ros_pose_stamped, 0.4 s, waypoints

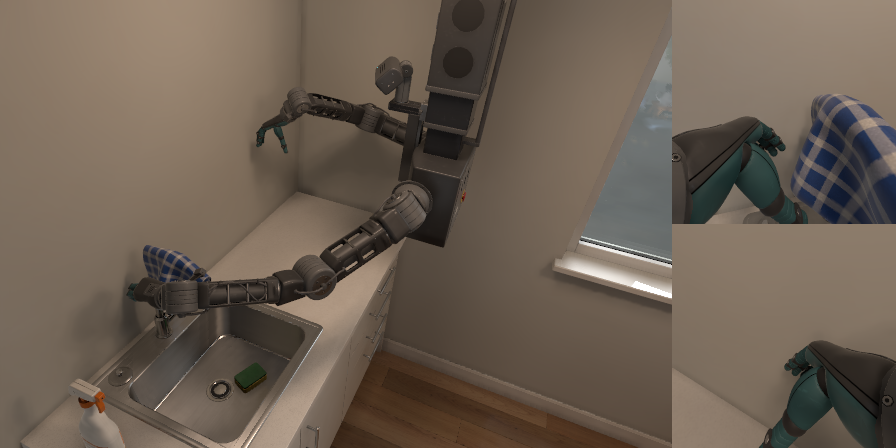R 636 -10 1344, 0 0 -100, 100 0 0, 96, tips 15 -12 123, 21 106 124, 4 106 125, -13 107 122. L 570 711 1191, 32 -38 -87, -95 -15 -28, 83, tips 15 2 125, 21 -96 126, 4 -96 125, -12 -96 121. Base. Camera -184 1363 2060, 30 -78 -55, -91 -40 6
right_pose: {position: {x: 0.6362, y: -0.0096, z: 1.3441}, orientation: {x: -0.707, y: -0.707, z: 0.000, w: 0.000}}
right_gripper: {position: 0.0960}
right_thumb: {thumb_x: 0.0149, thumb_y: -0.0120, thumb_z: 0.1231}
right_index: {index_x: 0.0211, index_y: 0.1056, index_z: 0.1242}
right_middle: {middle_x: 0.0039, middle_y: 0.1063, middle_z: 0.1253}
right_ring: {ring_x: -0.0126, ring_y: 0.1067, ring_z: 0.1216}
left_pose: {position: {x: 0.5703, y: 0.7111, z: 1.1912}, orientation: {x: 0.714, y: -0.652, z: 0.254, w: 0.035}}
left_gripper: {position: 0.0832}
left_thumb: {thumb_x: 0.0147, thumb_y: 0.0023, thumb_z: 0.1246}
left_index: {index_x: 0.0210, index_y: -0.0958, index_z: 0.1256}
left_middle: {middle_x: 0.0041, middle_y: -0.0960, middle_z: 0.1250}
left_ring: {ring_x: -0.0121, ring_y: -0.0963, ring_z: 0.1212}
base: {forward: 0.0000, left: 0.0000, turn_left: 0.000}

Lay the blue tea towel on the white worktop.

left_pose: {position: {x: 0.5804, y: 0.6937, z: 1.1572}, orientation: {x: 0.713, y: -0.652, z: 0.255, w: 0.035}}
left_gripper: {position: 0.0833}
left_thumb: {thumb_x: 0.0147, thumb_y: 0.0029, thumb_z: 0.1247}
base: {forward: -0.0002, left: 0.0000, turn_left: 0.000}
